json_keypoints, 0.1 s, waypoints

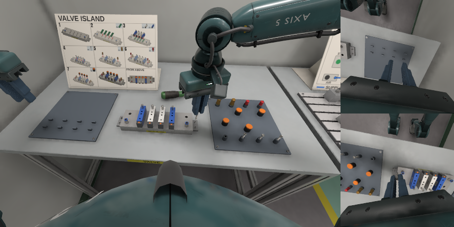R 398 -81 123, -1 0 -100, -32 95 0, 8. L 415 410 156, 0 0 -100, 7 100 0, 24. Base. Head 0 48. Camera 108 0 428, 67 0 -74, 0 -100 0
{"right": {"points": [399.1, -80.9, 243.0, 402.9, -94.2, 123.0, 394.0, -67.9, 123.0]}, "left": {"points": [414.5, 410.7, 275.6, 416.4, 432.4, 155.5, 413.2, 388.4, 155.7]}, "base": [0.0, 0.0, 0.000], "head": [0.000, 0.838]}

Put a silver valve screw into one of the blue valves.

{"right": {"points": [415.4, -12.7, 242.3, 418.1, -21.6, 122.2, 411.1, -2.9, 122.3]}, "left": {"points": [414.5, 410.7, 275.3, 416.4, 432.3, 155.2, 413.2, 388.3, 155.3]}, "base": [0.2, -0.5, 0.000], "head": [-0.006, 0.835]}
